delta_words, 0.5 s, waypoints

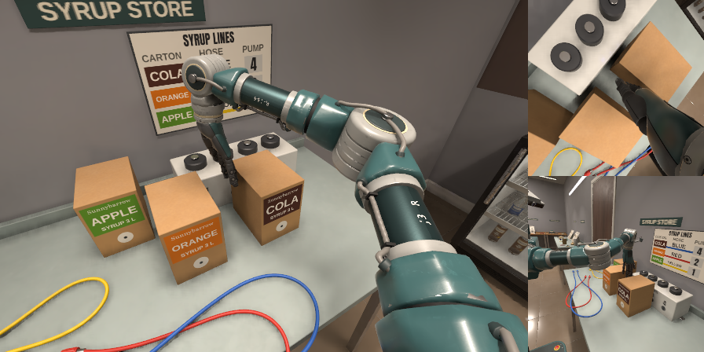R -164 334 472, -58 73 -36, 62 68 38, 29, tips 56 104 75, 26 142 99, 5 153 102, -18 145 97, -39 121 88. Base. Head -30 36. Camera 1416, 0 59 81, 100 0 0

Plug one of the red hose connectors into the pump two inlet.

R right 14 down 27 away 9 tipaway 0 open 1i501503496m500500500r500500500l499502497
